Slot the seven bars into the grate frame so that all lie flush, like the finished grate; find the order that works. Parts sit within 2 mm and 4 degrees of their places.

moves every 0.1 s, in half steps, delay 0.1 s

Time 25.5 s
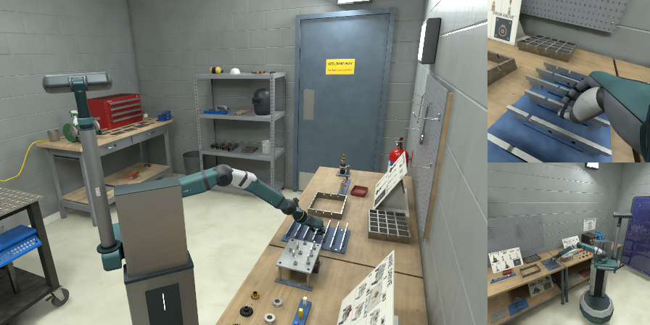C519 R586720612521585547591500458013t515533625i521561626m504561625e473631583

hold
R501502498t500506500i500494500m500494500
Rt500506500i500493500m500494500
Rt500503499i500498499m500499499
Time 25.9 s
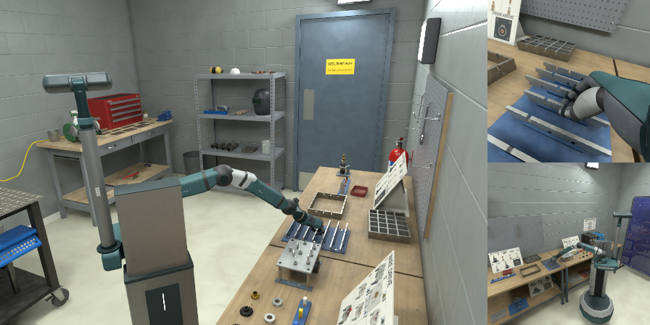C519 R586720612521585547591500458004t516537625i521556626m504556626e473631583

Rt500509496i500495497m500498498
R499502502t501516494i499492496m500497498
Rt501514495m500496498
R498500499
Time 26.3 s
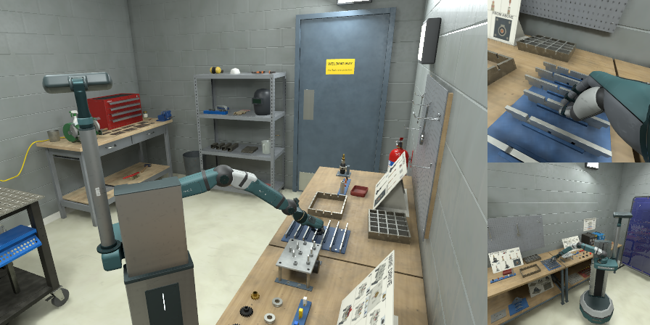C519 R586720612521585547591500458002t515538624i521555625m504555625e473631583

hold
hold
R500486500
R500470500
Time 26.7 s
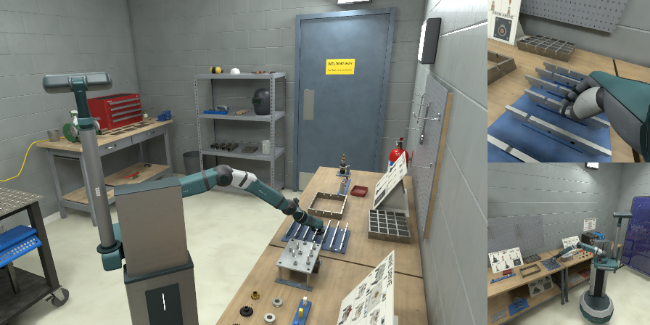C519 R586720612521585547591500458001t515539624i521555626m504555625e473631583

R500444500t502513495i500491496
R499424504t502515495i500489496m501495498
R495424526504498498500t502517494
R490440553508498496500t502517493i499488495
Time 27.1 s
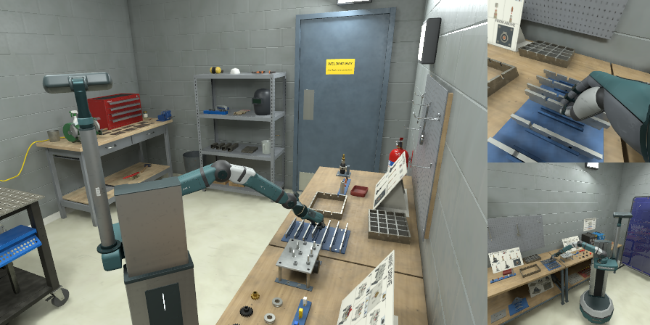C519 R586710612521585548591500458001t515539624i522554625m504555625e471624583

R488466566511498496500i498488495m500494497
R488488562511500496500
R492498537
R497498510
